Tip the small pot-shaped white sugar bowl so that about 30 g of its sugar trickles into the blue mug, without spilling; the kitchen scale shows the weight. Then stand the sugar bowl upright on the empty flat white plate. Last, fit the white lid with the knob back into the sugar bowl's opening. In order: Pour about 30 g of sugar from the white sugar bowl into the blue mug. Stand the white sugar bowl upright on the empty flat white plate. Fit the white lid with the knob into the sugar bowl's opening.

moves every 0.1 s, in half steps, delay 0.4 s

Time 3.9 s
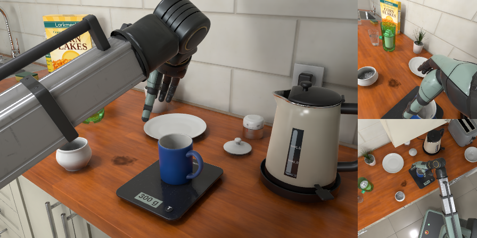C525 R477567405465594507515498599096t515488623i521606624m504606625r487607622e474531360

R381554546503510514500
R392552541502508512500
R413542533502506510500
R433534524501504507500
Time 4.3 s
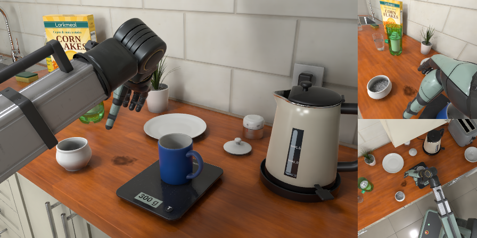C525 R458575413458590510521499598096t515488623i521606624m504606625r487607622e458540364

R459522515
R477510508501502503500
hold
hold
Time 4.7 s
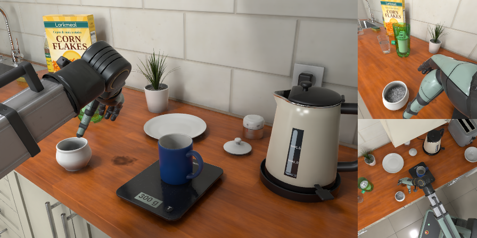C525 R440583420453587512525500597096t515488623i521606624m504606625r487607622e446548367

R499500502
hold
hold
hold
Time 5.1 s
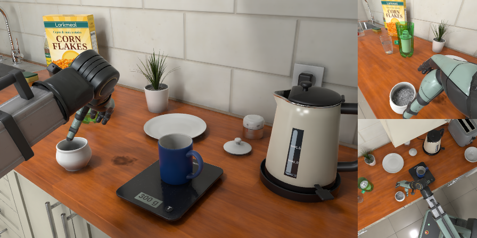C525 R437585421452587513526500597096t515488623i521606624m504606625r487607622e443549367

R495510502
R488524504
R477546503
R467562506
R458576506
R455582509498502499500
